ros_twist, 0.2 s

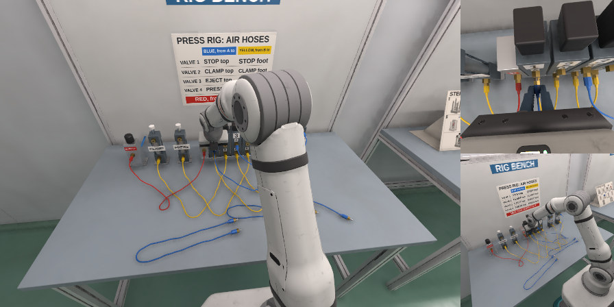R 665 145 908, 42 1 -91, 1 -100 0, 12. Base. Head -6 40. Camera 8 142 1431, 76 -8 -64, -10 -99 0

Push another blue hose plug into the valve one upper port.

twist: {linear: {x: 0.025, y: 0.004, z: 0.006}, angular: {x: 0.00, y: 0.00, z: 0.00}}
gripper: {position: 0.000}
cmd_vel: {linear: {x: 0.000, y: 0.000}, angular: {z: 0.00}}
head: {pan: 0.00, tilt: 0.00}
